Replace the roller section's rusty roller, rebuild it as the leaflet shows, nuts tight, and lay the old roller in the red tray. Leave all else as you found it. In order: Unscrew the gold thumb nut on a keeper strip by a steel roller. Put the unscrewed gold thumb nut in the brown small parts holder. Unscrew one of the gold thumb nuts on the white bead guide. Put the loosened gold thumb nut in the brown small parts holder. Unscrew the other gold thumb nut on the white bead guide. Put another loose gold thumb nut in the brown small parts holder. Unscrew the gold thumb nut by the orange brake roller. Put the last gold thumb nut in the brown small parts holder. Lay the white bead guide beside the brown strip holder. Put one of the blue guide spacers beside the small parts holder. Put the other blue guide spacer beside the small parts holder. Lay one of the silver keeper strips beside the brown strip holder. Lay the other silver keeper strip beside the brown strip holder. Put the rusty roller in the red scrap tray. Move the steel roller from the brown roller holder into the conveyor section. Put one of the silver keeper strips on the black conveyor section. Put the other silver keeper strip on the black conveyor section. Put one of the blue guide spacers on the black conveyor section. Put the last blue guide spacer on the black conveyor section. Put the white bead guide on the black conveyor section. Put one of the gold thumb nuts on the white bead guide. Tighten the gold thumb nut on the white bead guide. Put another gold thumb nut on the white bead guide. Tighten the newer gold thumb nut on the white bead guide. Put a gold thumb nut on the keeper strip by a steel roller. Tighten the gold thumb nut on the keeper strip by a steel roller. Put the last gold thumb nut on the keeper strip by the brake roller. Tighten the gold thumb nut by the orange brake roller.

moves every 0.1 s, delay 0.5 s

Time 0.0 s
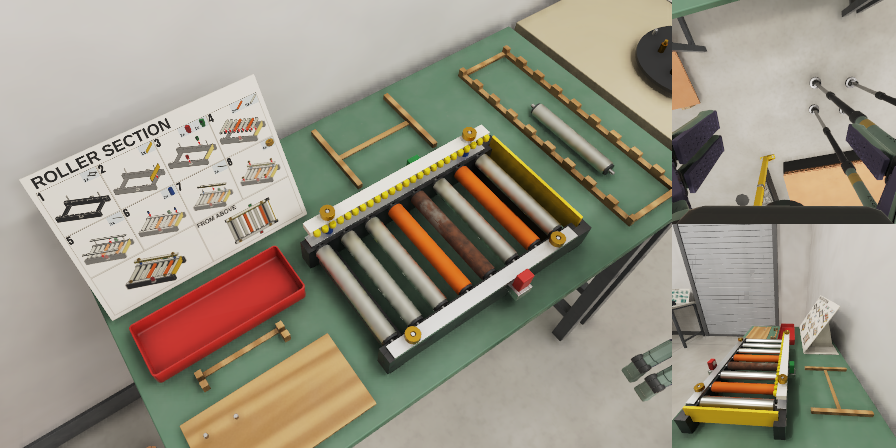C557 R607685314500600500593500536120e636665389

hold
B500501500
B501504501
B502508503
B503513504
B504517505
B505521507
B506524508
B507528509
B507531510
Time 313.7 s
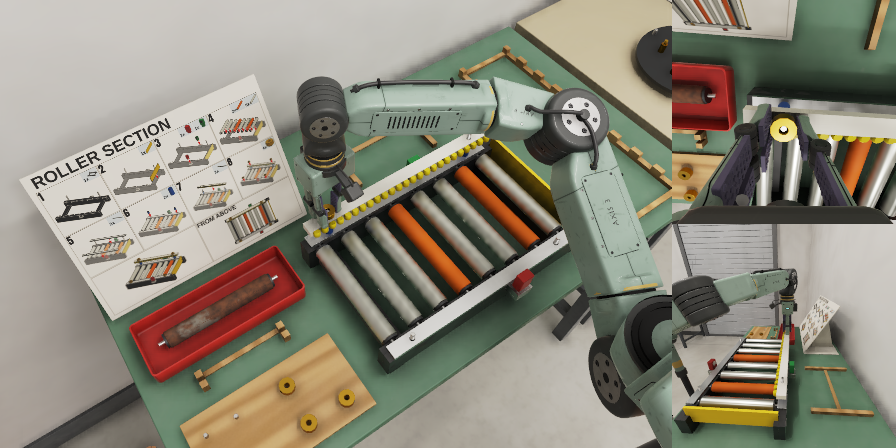C557 R490708394500600501585500553026e579659396

R500500499500550500500e499502502
R500500499500548500500
R500500499500540500500
R500500499500530500500
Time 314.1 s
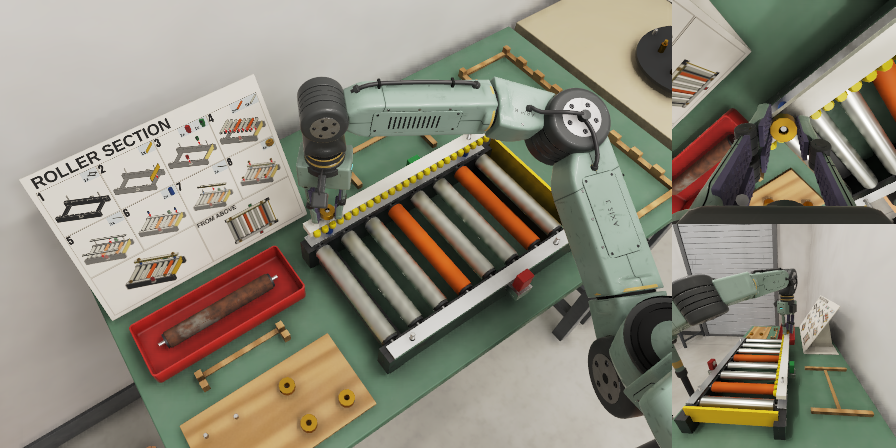C557 R490708394500600501598500480026e579660396

R500500500500517500500
hold
hold
R500500500500500501514
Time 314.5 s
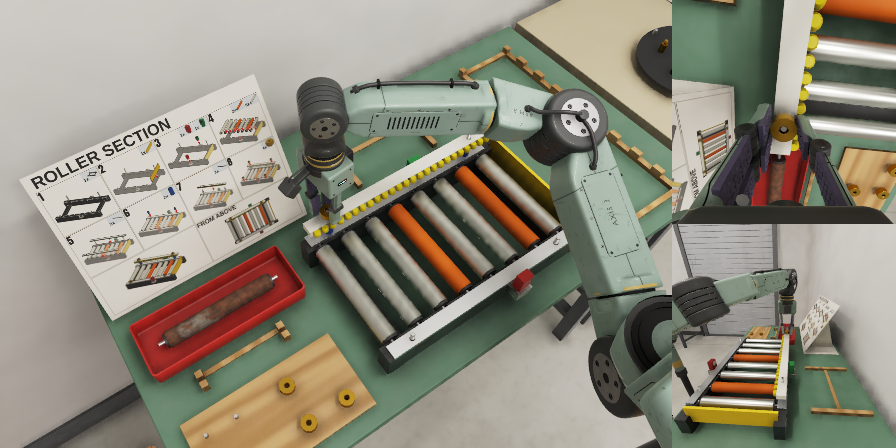C557 R490708394500600501558500418026e579660396

R500500500500500501510
hold
hold
R500500500500497500500
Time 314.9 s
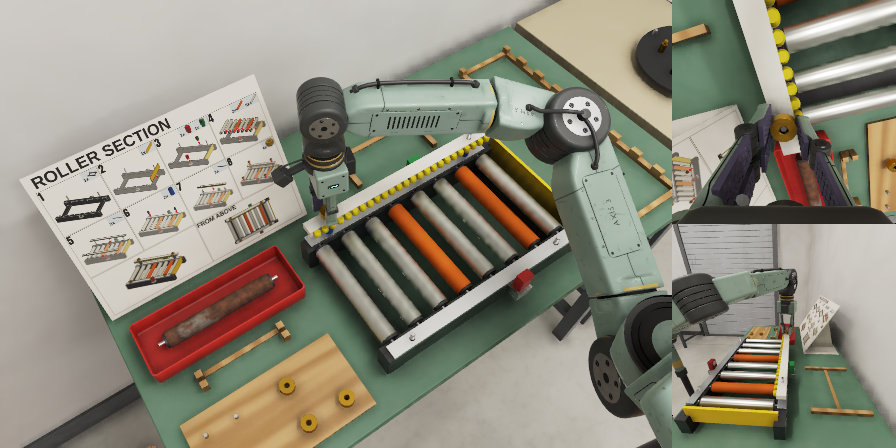C557 R490708393501600500532500405026e579659396

R500500500500487500500
R500500499500475499500e498504500
R500500499500462499500
R500499500500451500500e498510504
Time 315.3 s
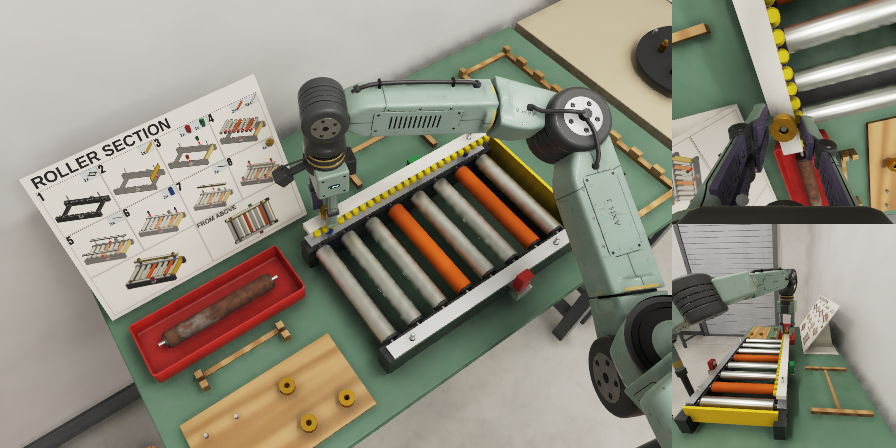C557 R490708393500600500532500405036e580659396

R500500501500448500500
R500501501500447500500e497511504
R499500500500447500500
R500499500500447500500e497509502
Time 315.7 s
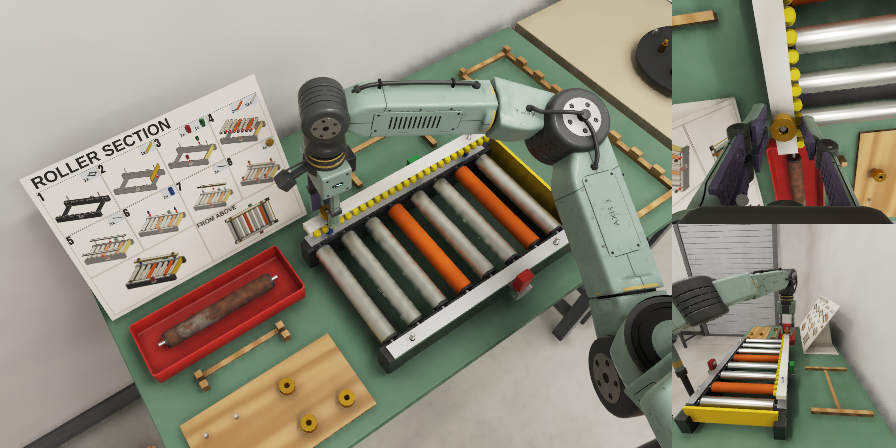C557 R490708393500600500550500414036e579660396

R500500499500447499500
R500500500500447499500e496509502
R500500500500446500500
R500501500500446500500e501501500
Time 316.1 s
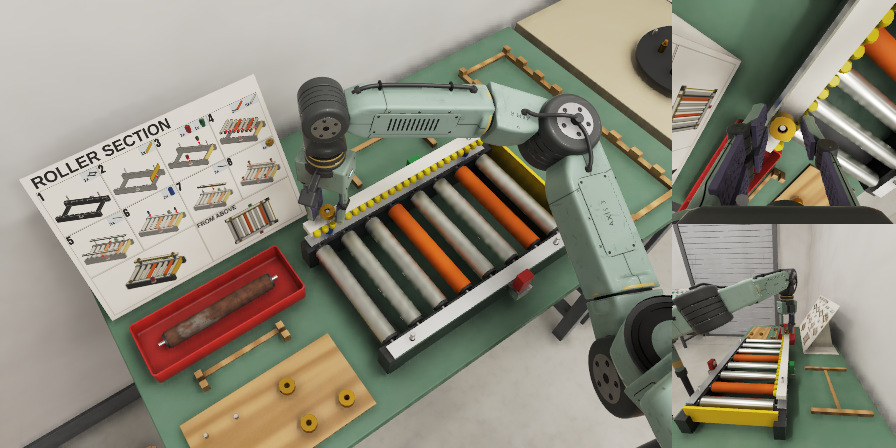C557 R490708393500600500597500474036e578665398

R500501499500446500500e502494498
R500500500500447500500
R500500500500447500500e498506502
R500501500500446500500e501495499
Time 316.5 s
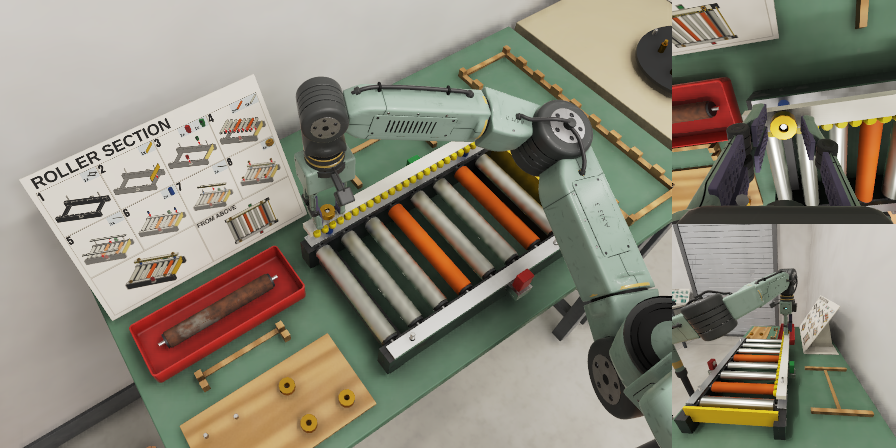C557 R490707393500600500586500552036e577669399

R500500500500447500500e502494499
R500499500500446500500
R500500500500446500500e498504501
R500501500500447500500e502494498
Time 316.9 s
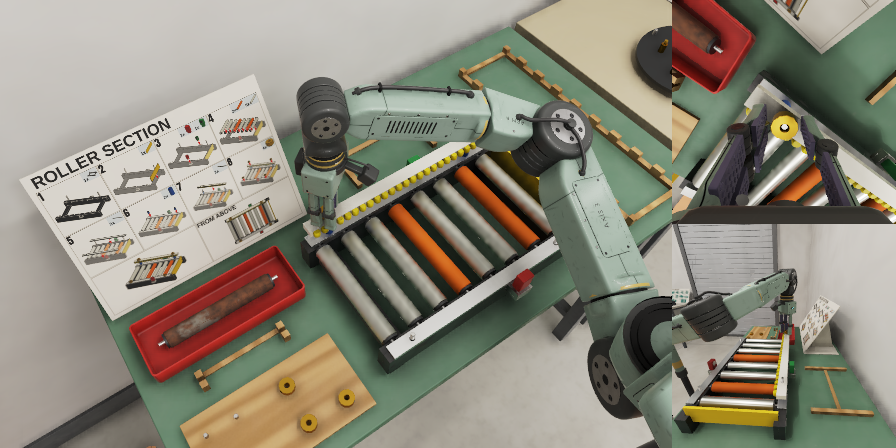C557 R490707393500600500521500598036e577670399

R500500500500447500500e501496499
R500499500500446500500
R500500500500447500500e500500500
R500500500500447500500e502493498
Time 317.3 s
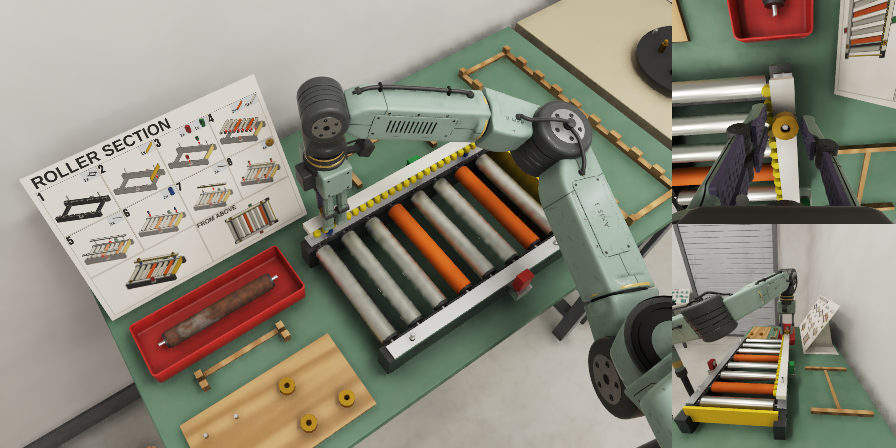C557 R490707393500600500442500582036e577671400

R500499500500447500500
R500500500500446500500e498506502
R500501500500447500500e501496499
R500500500500449500500e502494499
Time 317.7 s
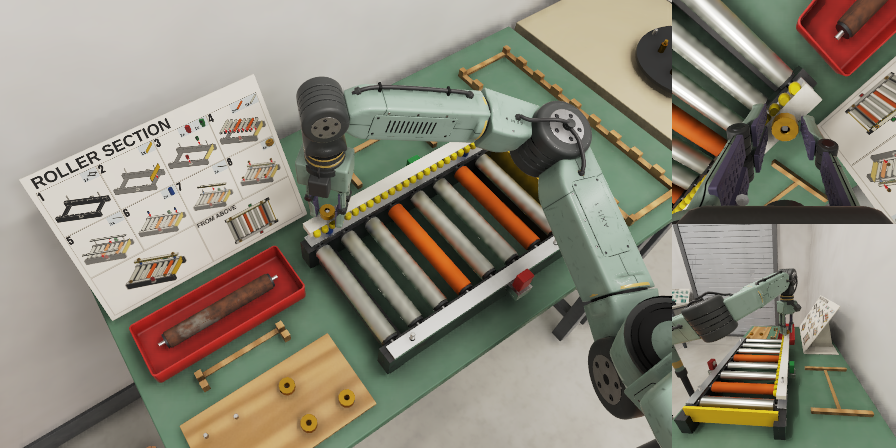C557 R490707393500600500401500514036e577671400

R500499500500457500500
R499500500500467500500
R500501500500483500500e500502500
R500500500500494500500
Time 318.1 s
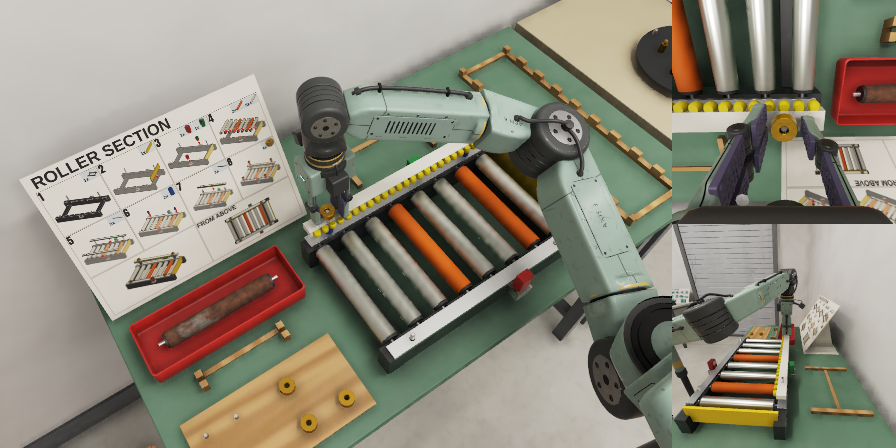C557 R490708393500600500422500437036e577671400

hold
R500500500500500500480
hold
hold
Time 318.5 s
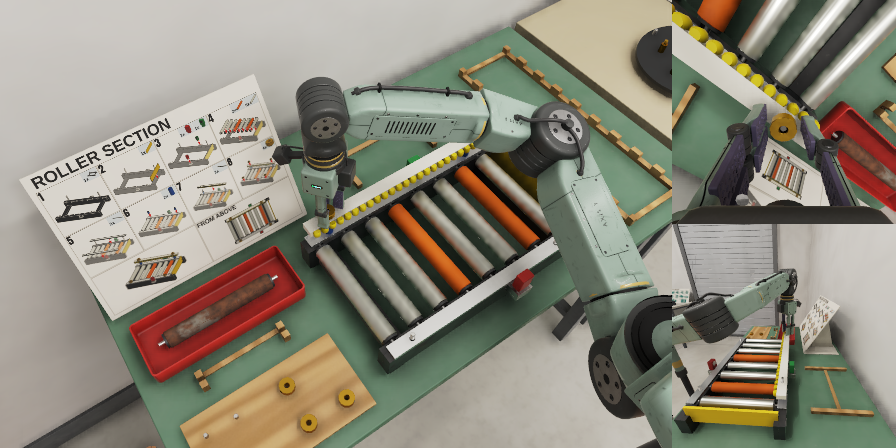C557 R490707393500600500476500403036e577671400

hold
hold
hold
hold
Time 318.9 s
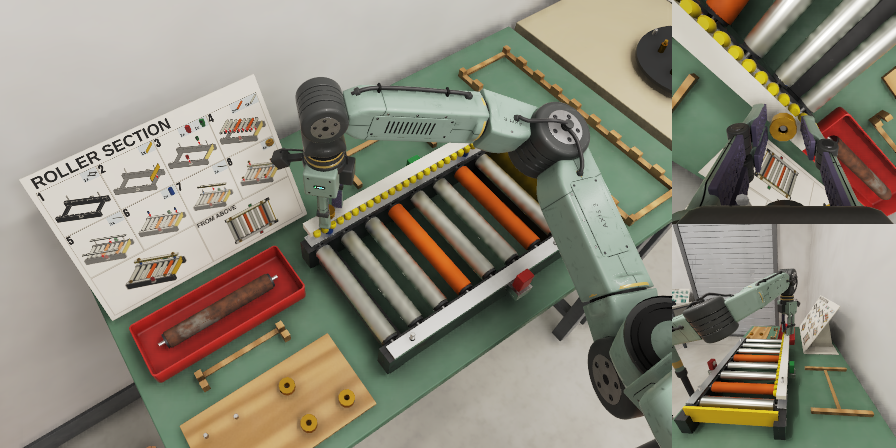C557 R490708393500600500481500402035e577670399

hold
hold
hold
R500500500500512500500
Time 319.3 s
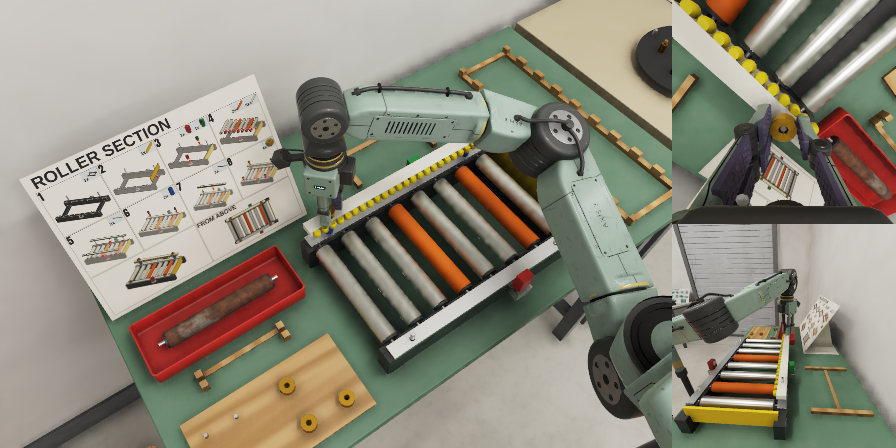C557 R490708393500600500481500402026e577670399

R500500500500525500500
R500500500500537500500e502492498
R500500500500546500500
R500500500500549500500e503490498
R500500501500549500500
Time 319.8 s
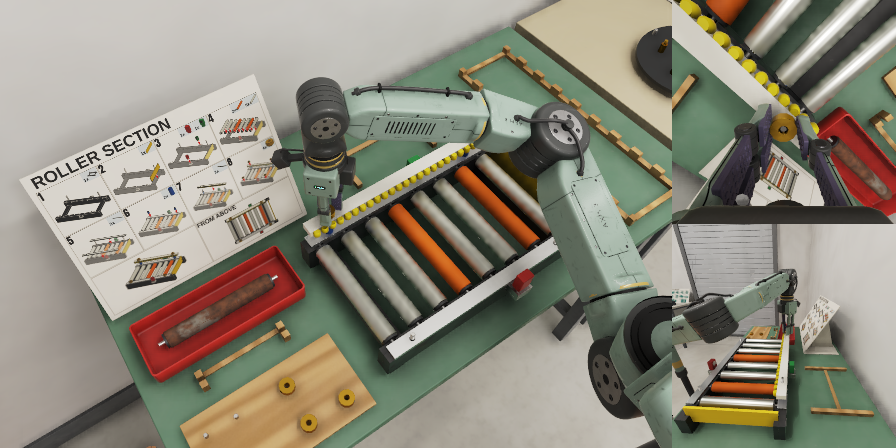C557 R490708393500600500481500402025e577670399

R501500501500550500500e503489497
R501500501500550500500
R501500500501550500500e503488496
R501500500501549500500
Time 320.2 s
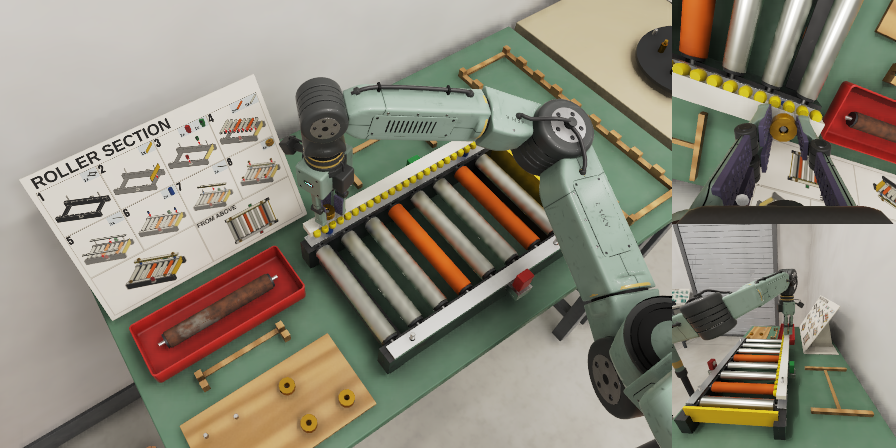C557 R490708393500600500434500425025e577668399

R501500500500549500500e503488495
R501500500500550500500e502497499
R501500500500550500500
R502500500500550500500
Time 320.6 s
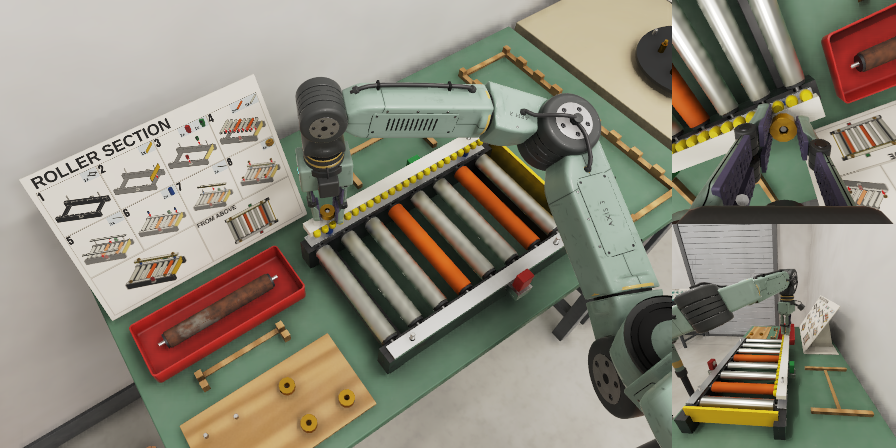C557 R490708393500600500400500491025e578664398

R502500500500550500500e501503501
R502500500500551500500
R502500499500549500500
R502500499500549500500e500501501
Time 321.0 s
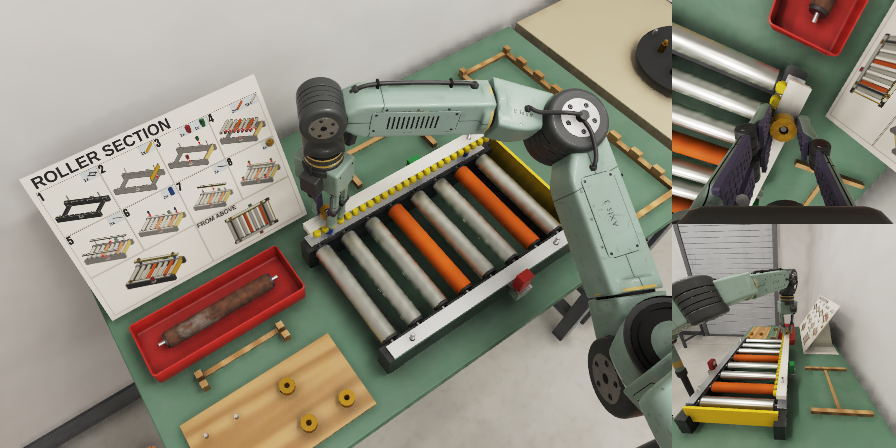C557 R490708393500600500422500562025e579660396

R502500499500550499500
R501500499500549499500e499501500
R501500499500550499500e499502501
R501500498500550499500
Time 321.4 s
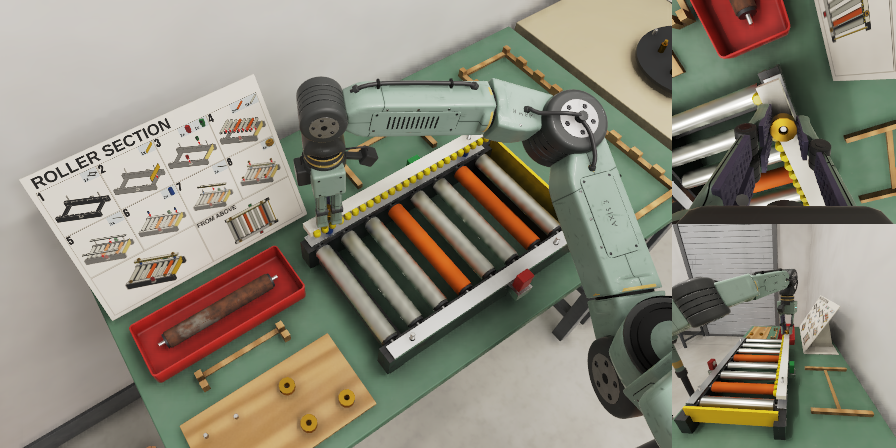C557 R490708394500600500487500599025e579660396

R501500498500550500500e500499499
R501500498500550500500
R501500498500550500500
R500500498500550500500e498504502
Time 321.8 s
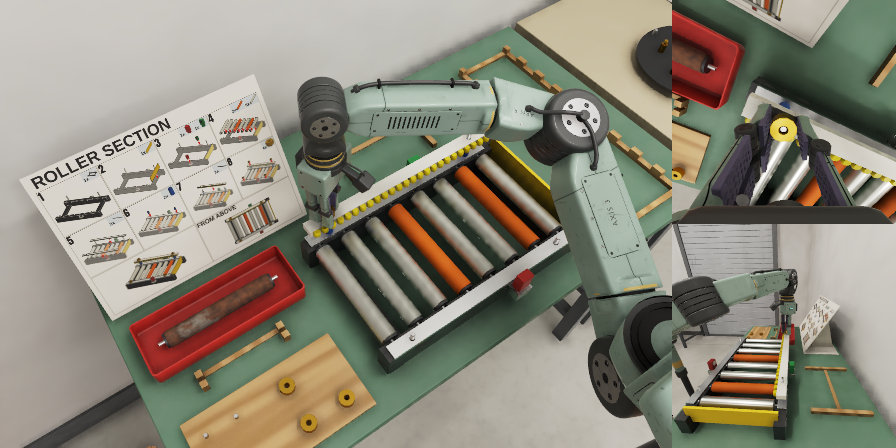C557 R490708394500600500558500581025e579660396

R500500499499549500500
R500500499499549500500
R500500499500551500500
R500500499500549500500e500499500
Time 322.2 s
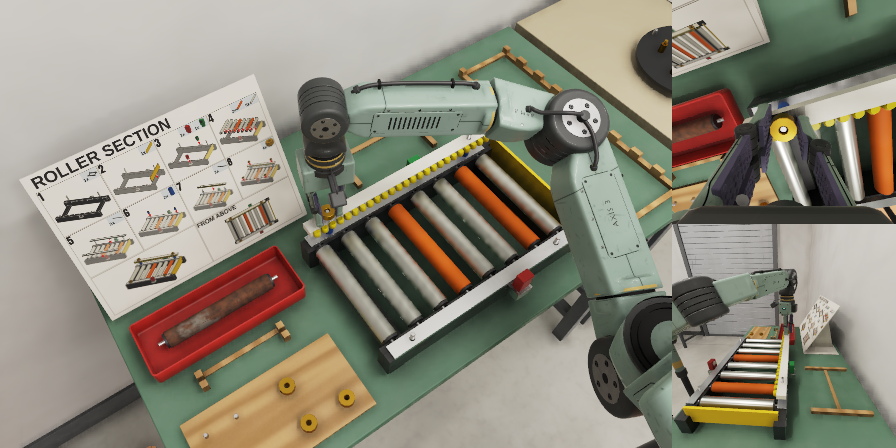C557 R490708394500600501598500518025e580660396

R500499499500541500500
R500499499500530500500
R500499499500516500500
R500499500500505500500
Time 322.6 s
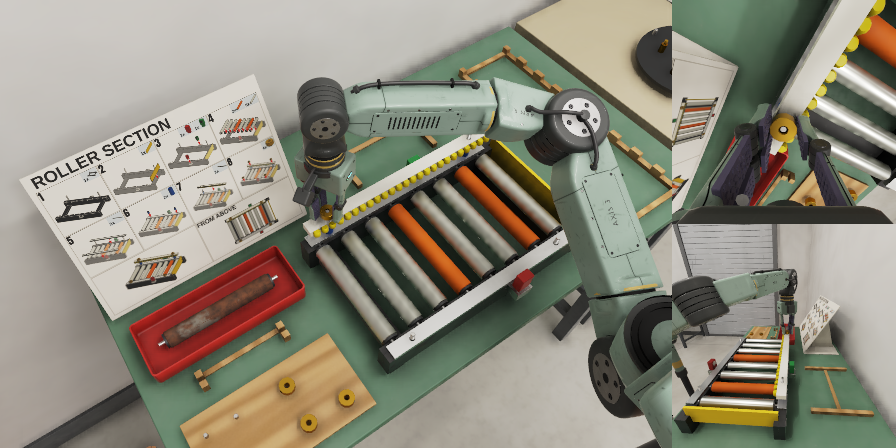C557 R490708394500600500584500446025e579660396

hold
hold
hold
hold
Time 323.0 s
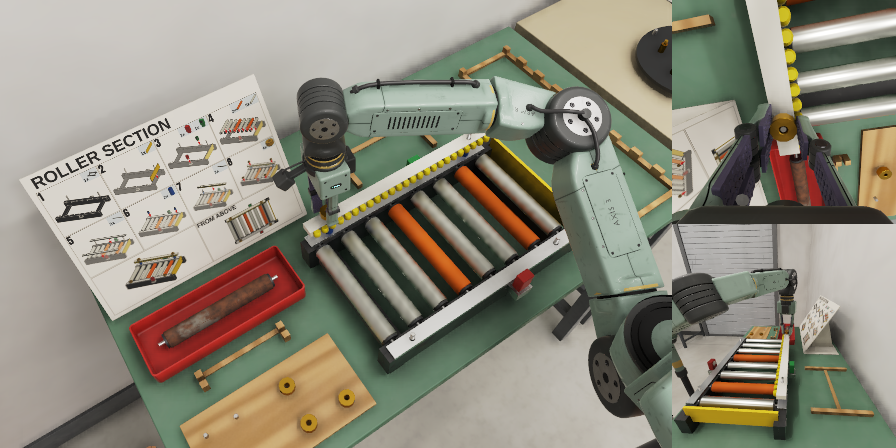C557 R490708393500600500536500407025e579658396

R500499499
hold
hold
R500498499500500500515
R500498499500500500510
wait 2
R500501501
hold
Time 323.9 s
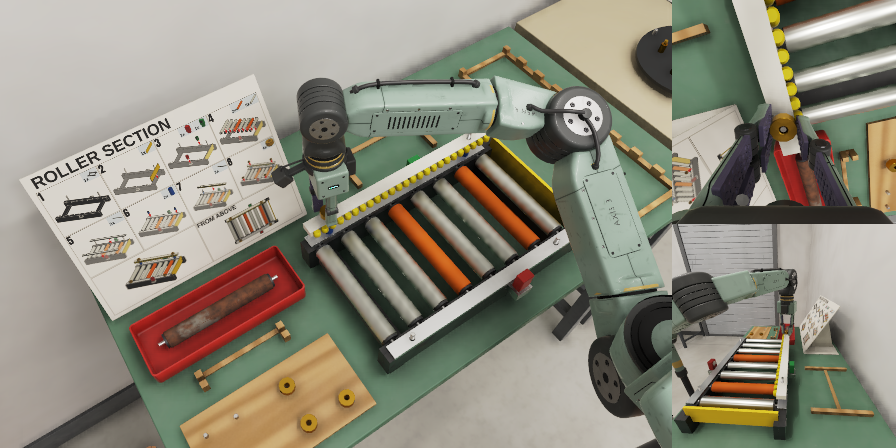C557 R490708393500600500532500405025e580658396

R500500500500493500500
R500500500500481500500
R500501500500468500500
R500501501500456500500e498511504
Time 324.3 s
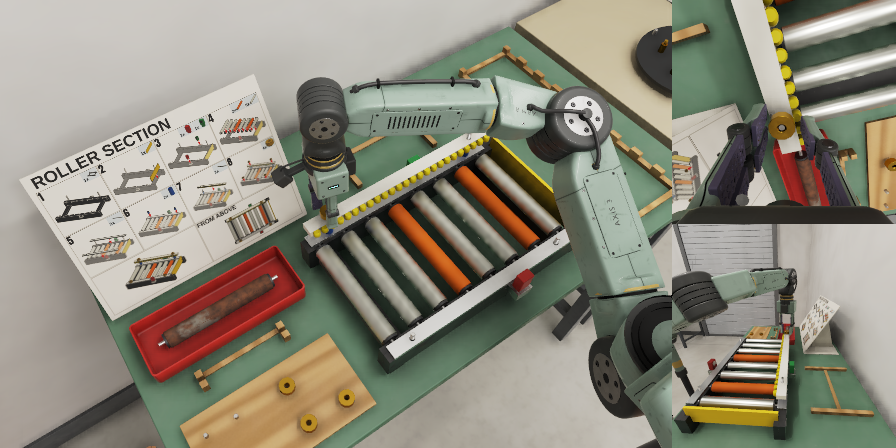C557 R490707393500600500532500405036e579658395

R500500500500448500500
R500500500500448500500e497511504
R500500500500447500500
R500500500500447499500e497510503
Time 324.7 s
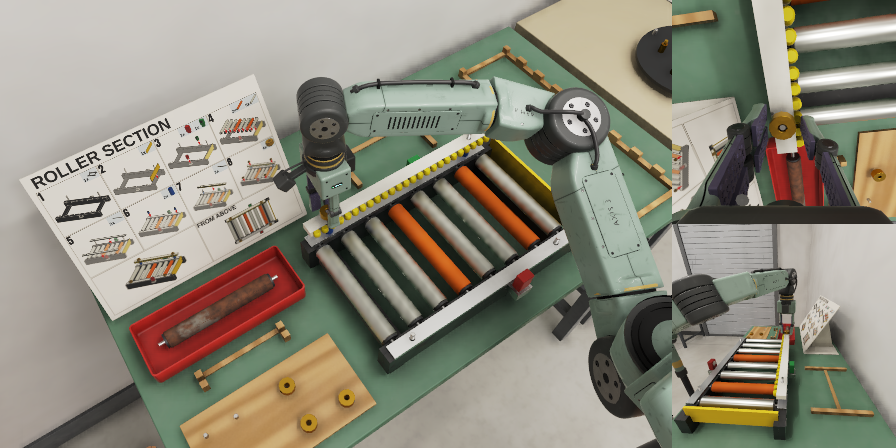C557 R490707393500600500550500414036e579659396

R500500500500447499500
R500500500500446500500e497509502
R500501500500445500500
R500500500500447500500e499502500
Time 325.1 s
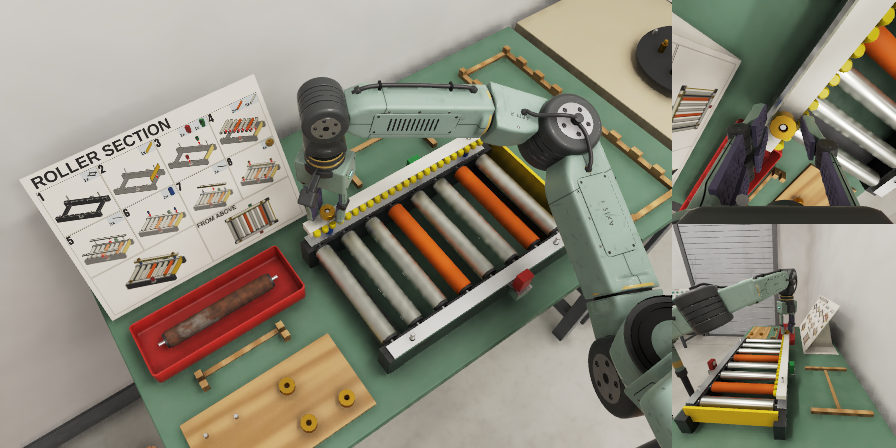C557 R490707393500600500596500473036e579664398

R500500499500447500500e501494498
R500500500500446500500e500497499
R500500500500446500500
R500500500500447500500e500499500
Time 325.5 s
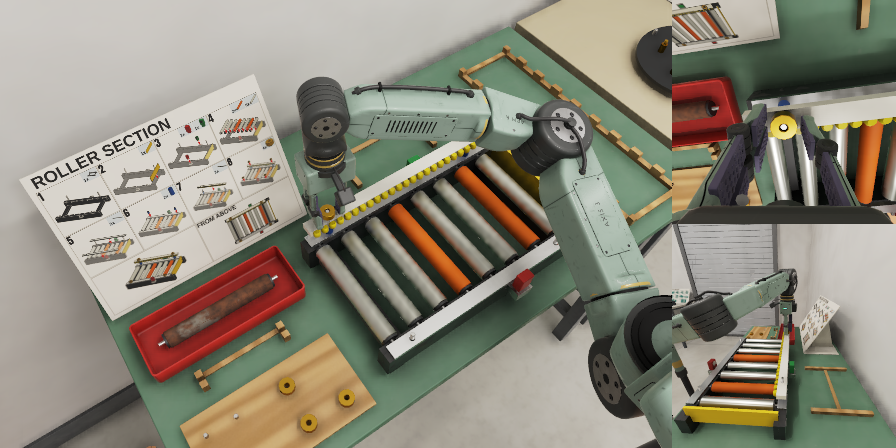C557 R490708393500600500585500552036e577669399

R500500500500446500500e501494499
R500499500501447500500
R500500500500446500500e498505501
R500501500500447499500e501495498
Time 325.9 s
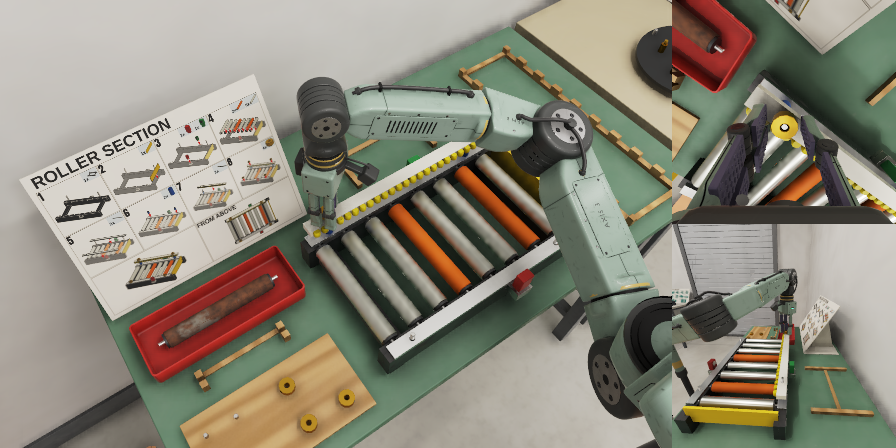C557 R490707393500600500521500598036e577669399

R500500500500446500500e501495499
R500499500500446500500
R500501500500447500500e500503501
R500501500500446500500e502494499
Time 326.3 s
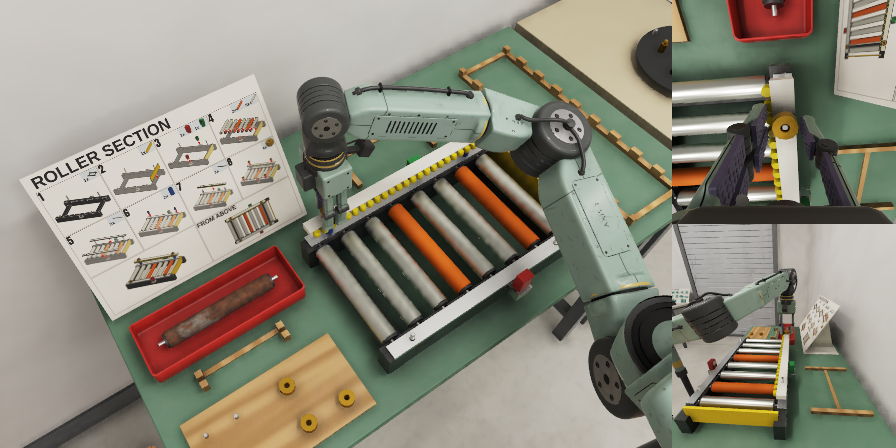C557 R490707393500600500443500582036e577670400

R501499500500446500500
R500499500500447500500e498506501
R499501500500446500500e500497499
R500500500500446500500e501494498
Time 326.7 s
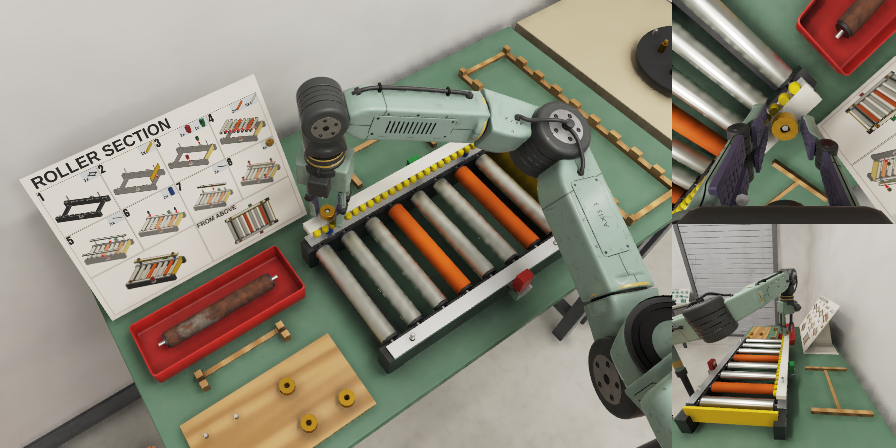C557 R490708393500600500401500515036e577670400

R501499500500452500500
R500500500500462500500e499505501
R499500500500475500500
R500500500500489500500
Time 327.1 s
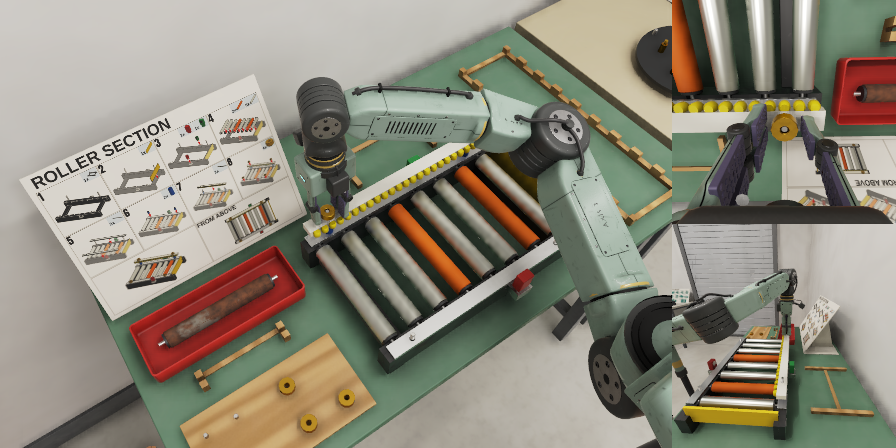C557 R490708393500600500422500438036e577671400

hold
hold
R500500500500500500480
hold
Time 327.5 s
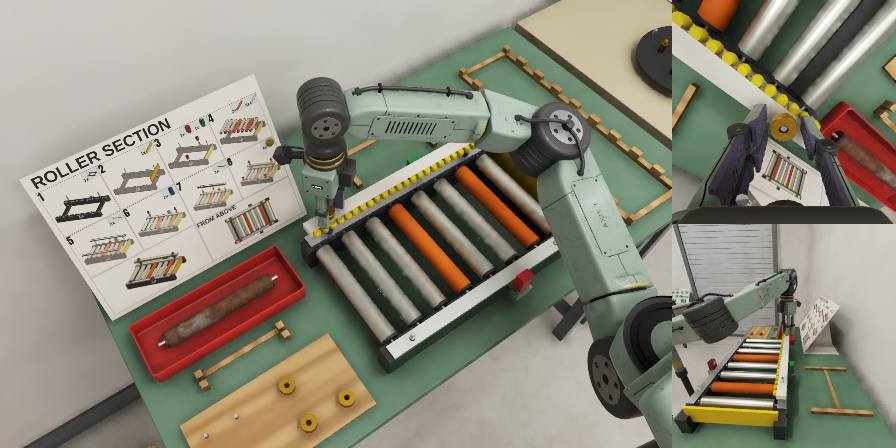C557 R490708393500600500476500403036e577670399

hold
hold
hold
hold
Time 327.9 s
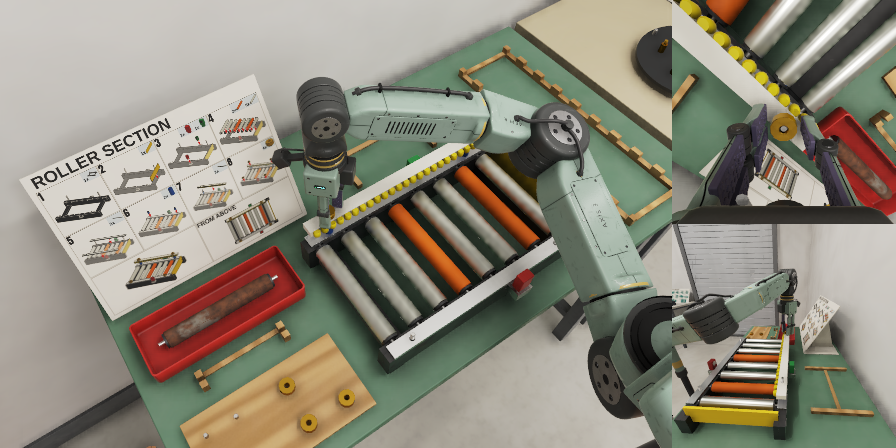C557 R490708393500600500481500402035e577671400

hold
hold
hold
hold
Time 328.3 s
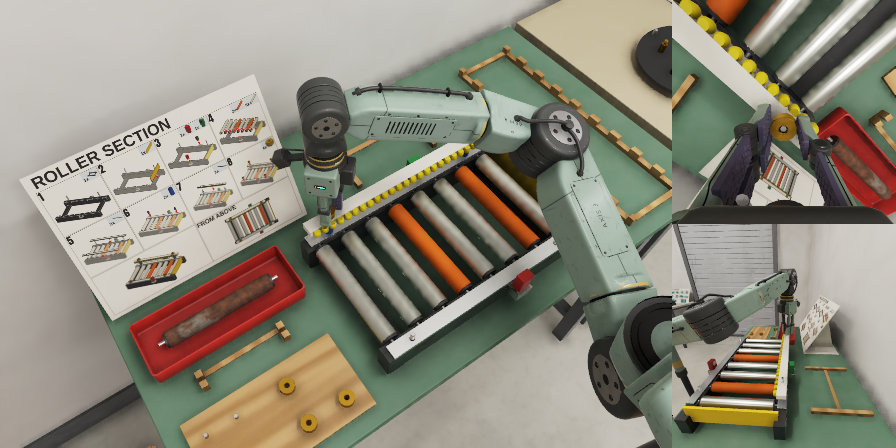C557 R490707393500600500481500402026e577671400

hold
hold
R500501500
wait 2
R500501500500511500500
R500501500500524500500e501495499
R500502500500536500500
R500502500500543500500e502492498
R500501500500547500500
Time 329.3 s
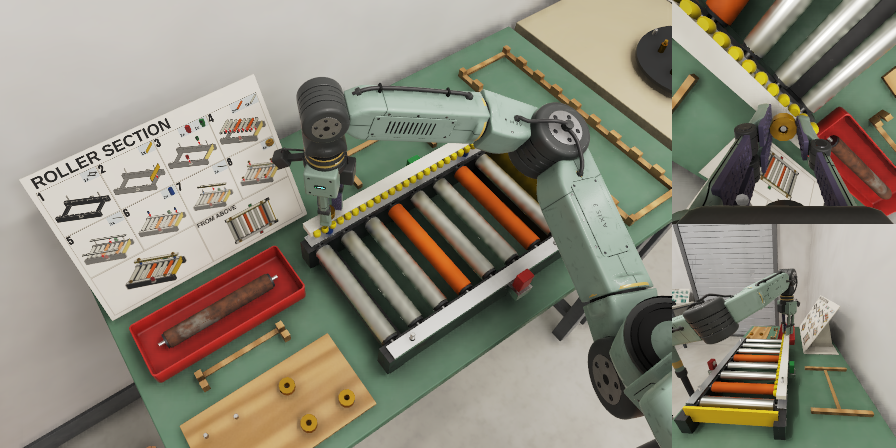C557 R490707393500600500481500402026e577671400

R500501500500548500500e502491498
R500501500500547500500
R501501500500547500500e503490497
R501501500500547500500
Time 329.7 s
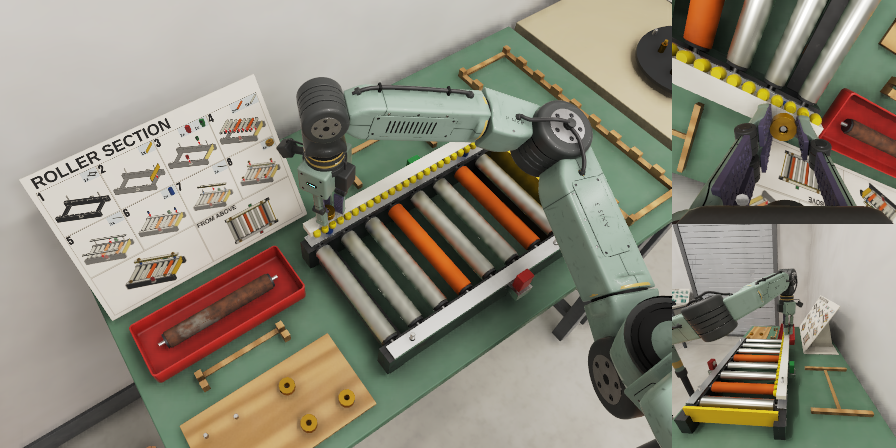C557 R490708393500600500443500418026e577669399

R501501500500547500500e503489496
R501501500500547500500
R501501500500548500500
R502501500500548500500e502500501
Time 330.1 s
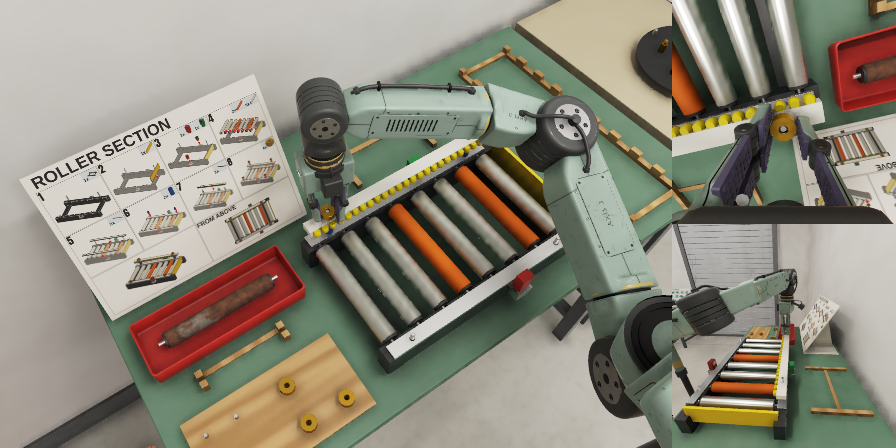C557 R490708393500600500403500476026e578666398

R502501500500547500500
R502501499500547500500
R502501499500548500500e501502501
R502501499500547500500
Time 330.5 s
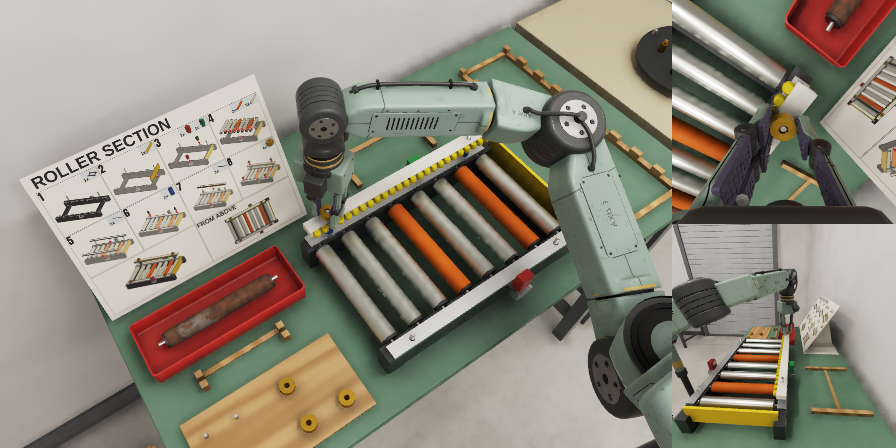C557 R490708393500600500411500546026e579661397

R502501499500547500500
R502501499500547500500e500502501
R502501499500546499500
R502501499500538499500
